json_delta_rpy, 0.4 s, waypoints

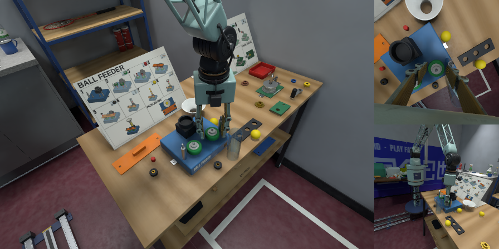R 903 65 85, 0 0 -100, 76 -65 0, 67. Base. Camera 525 -275 626, 43 57 -70, 74 -67 -8

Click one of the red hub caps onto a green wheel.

{"arm": {"position": {"x": -2.1, "y": 14.9, "z": 93.2}}}
